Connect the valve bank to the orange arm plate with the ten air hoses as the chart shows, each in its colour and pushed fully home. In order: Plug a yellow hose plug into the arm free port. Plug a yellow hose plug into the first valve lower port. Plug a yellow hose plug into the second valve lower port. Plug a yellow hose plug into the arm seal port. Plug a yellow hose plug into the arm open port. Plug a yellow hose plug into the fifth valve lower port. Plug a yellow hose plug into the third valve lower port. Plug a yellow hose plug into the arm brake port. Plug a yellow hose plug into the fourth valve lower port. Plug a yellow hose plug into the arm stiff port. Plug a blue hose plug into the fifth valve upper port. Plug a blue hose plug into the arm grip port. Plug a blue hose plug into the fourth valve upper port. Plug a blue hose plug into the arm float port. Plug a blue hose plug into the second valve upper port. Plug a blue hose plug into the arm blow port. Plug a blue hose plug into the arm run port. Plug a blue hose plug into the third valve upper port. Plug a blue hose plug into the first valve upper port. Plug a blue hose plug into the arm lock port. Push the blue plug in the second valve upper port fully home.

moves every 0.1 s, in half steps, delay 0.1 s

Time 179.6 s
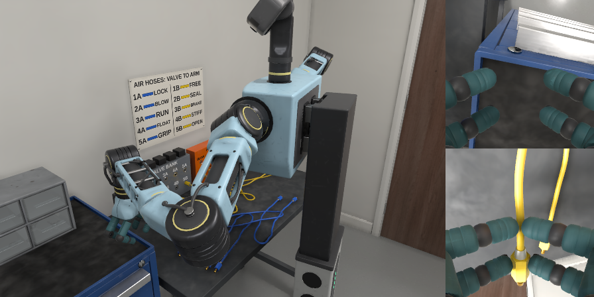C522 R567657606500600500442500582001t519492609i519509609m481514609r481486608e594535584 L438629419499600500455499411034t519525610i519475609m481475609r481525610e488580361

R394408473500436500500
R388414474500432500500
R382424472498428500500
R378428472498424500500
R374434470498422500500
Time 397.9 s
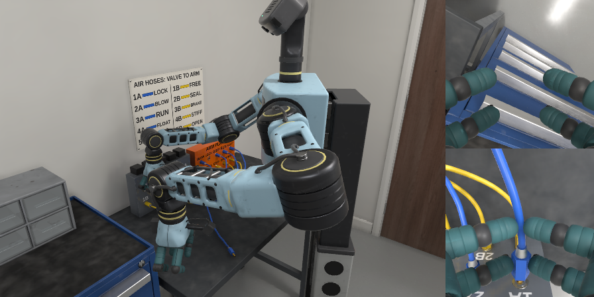C522 R431651517500600501440501420003t519492609i519510609m481515608r481487608e499598553 L470629394500600500485500401034t519525610i519475610m481475610r481525609e530553350

R496520504
hold
hold
hold
hold
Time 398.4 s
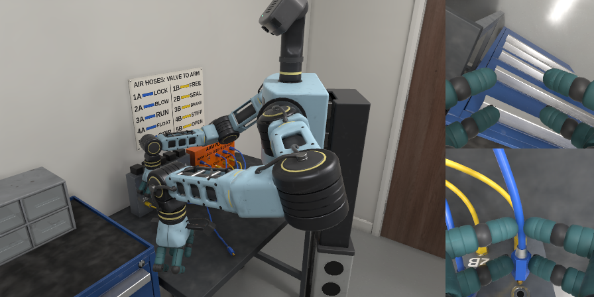C522 R429655518499600501441500419003t519492609i519510609m481515608r481487608e499599552 L470629394500600500485500401034t519525610i519475610m481475610r481525609e530553350

R494498506
R488498510502498502500
R482496512
R482496514
R482496516
R484498516
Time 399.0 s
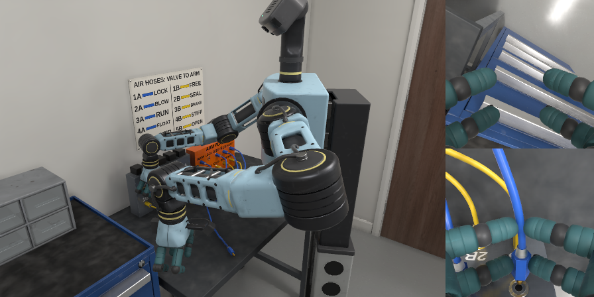C522 R426654520498600502442501419003t519492609i519510609m481515608r481487608e497597552 L470629394500600500485500401034t519525610i519475610m481475610r481525609e530553350

R482498516
R482498518
R482498518
R482500518
R486500516
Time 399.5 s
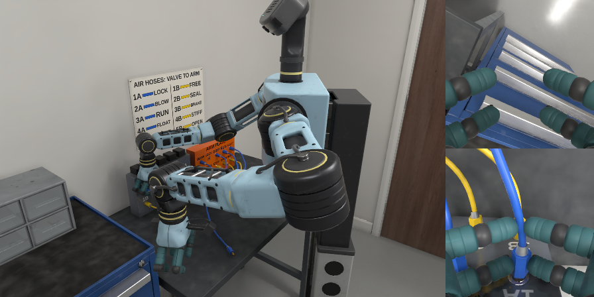C522 R423654522498600502442501419003t519492609i519510609m481513608r481488608e495595550 L471629393500600500485500401034t519525610i519475610m481475610r481525609e530553350

hold
R496500508
R502500502
hold
R502500502
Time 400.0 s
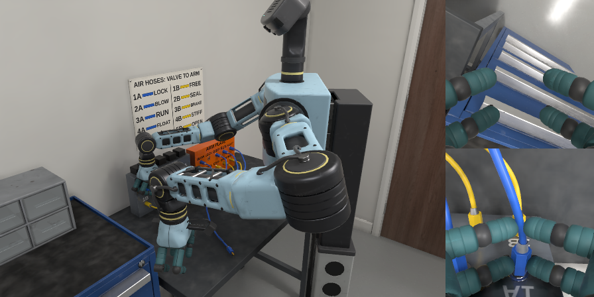C522 R423654522497600502442500419003t519492609i519510609m481513607r481488608e495595550 L471629394500600500485500401034t519525610i519475610m481475610r481525609e530553350

hold
hold
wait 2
Rt500502498i500497498m500499500r500501499
Rt500497499i500502499m500502501r500498500
Rt500491500i500507500m500506502r500494501
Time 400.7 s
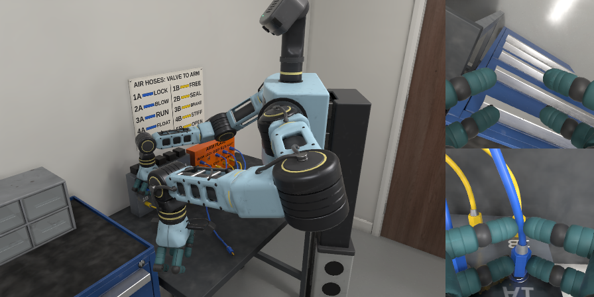C522 R423654522498600502442500419003t519491609i519510609m481513607r481488608e495595550 L470629394500600500485500401034t519525610i519475610m481475610r481525609e530553350

R500500504t500490500i500509500m500507501r500493501
Rm500505501r500494501
Rt500496500
Rr500499500
hold
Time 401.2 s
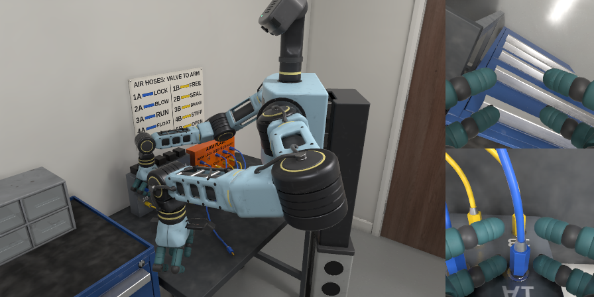C522 R423654522498600502442501419023t519481609i519519609m481519609r481480609e495595550 L470629394500600500485500401034t519525610i519475610m481475610r481525609e530553350

R506500498498502500500
R514502494496504498500
R522504488496508496500
R526504486496508494500
R522504486496508494500
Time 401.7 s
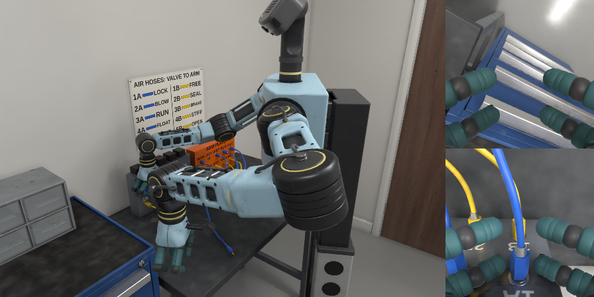C522 R424655521499600501440500420023t519480609i519520609m481519609r481480609e496596551 L470629394500600500485500401034t519525610i519475610m481475610r481525609e530553350

hold
hold
hold
hold
hold
R506498500t500505500i500495500m500495500r500505500
